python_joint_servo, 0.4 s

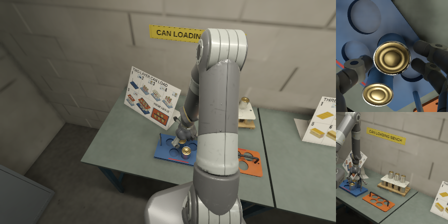R joints 19 39 5 129 -13 13 65, 454 -92 71, 3 2 -100, 30 -96 -1, 62, tips 0 -43 175, 30 41 178, 0 41 178, -30 114 166. Torso joints 912. Base. Camera 14 135 927, 62 -18 -76, -28 -96 0
arm.servo_j([0.330, 0.683, 0.090, 2.245, -0.232, 0.222, 1.127])
arm.gripper.move(0.062)
arm.move_thumb(0.000, -0.043, 0.175)
arm.move_index(0.030, 0.041, 0.178)
arm.move_middle(0.000, 0.041, 0.178)
arm.move_ring(-0.030, 0.114, 0.166)
torso.move(0.912)
base.move(0.000, 0.000, 0.000)

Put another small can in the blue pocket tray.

arm.servo_j([0.346, 0.637, 0.104, 2.255, -0.236, 0.264, 1.106])
arm.gripper.move(0.064)
arm.move_thumb(0.000, -0.045, 0.175)
arm.move_index(0.030, 0.042, 0.178)
arm.move_middle(0.000, 0.043, 0.178)
arm.move_ring(-0.030, 0.124, 0.157)
